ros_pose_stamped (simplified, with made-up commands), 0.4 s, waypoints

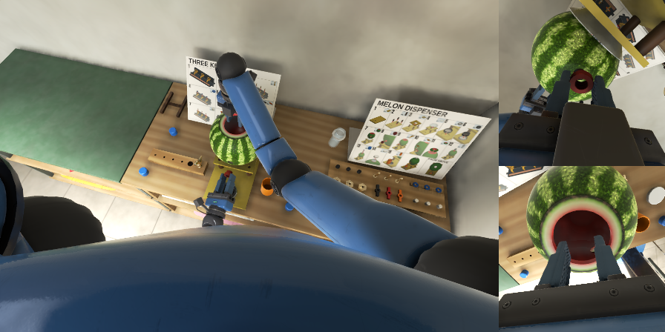R 546 97 314, 1 0 -100, -38 -93 0, 36. L 388 117 159, 99 -17 1, 15 85 -50, 33. Base. Camera 89 6 962, 40 4 -91, 9 -100 0
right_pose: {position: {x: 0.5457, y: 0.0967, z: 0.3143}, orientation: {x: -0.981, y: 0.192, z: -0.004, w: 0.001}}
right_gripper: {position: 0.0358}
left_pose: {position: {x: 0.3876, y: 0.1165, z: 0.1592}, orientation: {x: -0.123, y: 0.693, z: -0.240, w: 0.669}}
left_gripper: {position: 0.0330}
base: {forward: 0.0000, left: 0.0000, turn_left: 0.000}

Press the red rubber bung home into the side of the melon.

right_pose: {position: {x: 0.5459, y: 0.0962, z: 0.3142}, orientation: {x: -0.982, y: 0.188, z: -0.006, w: -0.001}}
left_pose: {position: {x: 0.4093, y: 0.1206, z: 0.1732}, orientation: {x: -0.124, y: 0.693, z: -0.240, w: 0.668}}
left_gripper: {position: 0.0270}
base: {forward: 0.0000, left: 0.0001, turn_left: 0.000}
